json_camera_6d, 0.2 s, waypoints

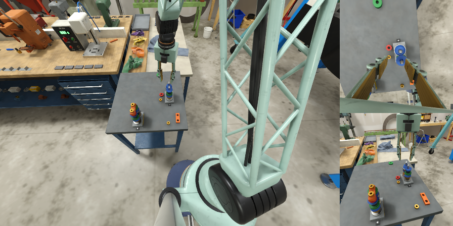R -24 -243 805, -3 50 87, 97 22 -9, 61. Camera 793, 0 -51 -86
{"arm": {"position": [-0.024, -0.243, 0.805], "rotation": [0.233, -0.840, 0.491, 0.972, 0.215, -0.094], "gripper": 0.061}}

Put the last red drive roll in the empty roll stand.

{"arm": {"position": [-0.039, -0.255, 0.811], "rotation": [0.382, -0.798, 0.466, 0.924, 0.343, -0.171], "gripper": 0.061}}
